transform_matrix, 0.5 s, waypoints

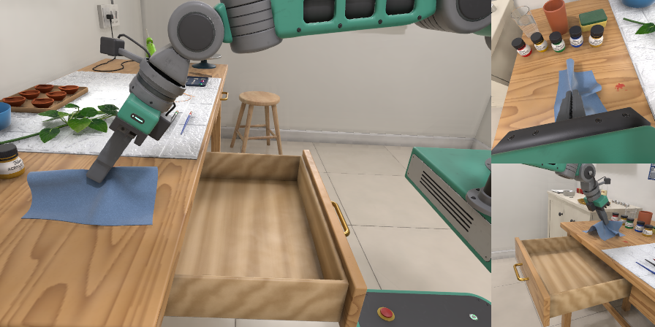R -53 793 805, -8 58 -81, 99 14 0, 2. Camera -513 576 1056, 90 -2 -44, 0 -100 5
matrix: -0.112 0.990 -0.082 -0.053 0.800 0.139 0.584 0.793 0.590 0.000 -0.808 0.805; gripper: 0.002

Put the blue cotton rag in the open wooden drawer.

matrix: -0.112 0.991 -0.067 -0.029 0.852 0.131 0.507 0.664 0.511 0.000 -0.859 0.880
